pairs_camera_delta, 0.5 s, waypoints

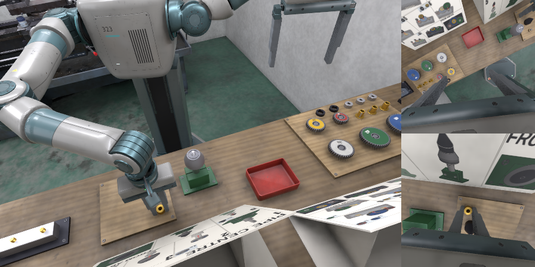R -116 213 660, 8 68 73, -95 28 -15, 23. L 250 -187 582, 8 68 73, -100 4 8, 128. Base. Camera 644, -8 -68 -73

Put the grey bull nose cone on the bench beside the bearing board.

R: position x=+0 y=-1 z=+0 rotation rx=+0.1 ry=-0.1 rz=-0.1 grip=+17 | L: position x=+0 y=+0 z=+0 rotation rx=+0.0 ry=+0.0 rz=+0.0 | base forward=+0 left=+0 turn_left=+0.0
